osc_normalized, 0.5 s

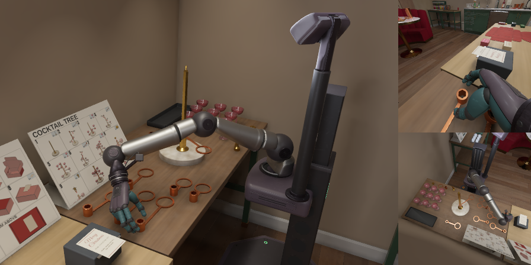R 382 552 35, -56 -14 -82, -24 97 0, 67, tips 15 6 124, 24 88 125, 7 88 126, -10 40 66, -21 40 59. Base. Camera -151 1326 775, 37 -84 -41, -90 -42 6

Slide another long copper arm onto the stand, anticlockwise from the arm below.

[0.002, -0.002, -0.043, 0.000, 0.000, 0.000, -0.39, 0.000, 0.000, 0.000, 0.000, 0.000, 0.000, 0.000, 0.000, 0.000, 0.000, 0.000, 0.000, 0.000, 0.000, 0.000, 0.000, 0.000, 0.000]
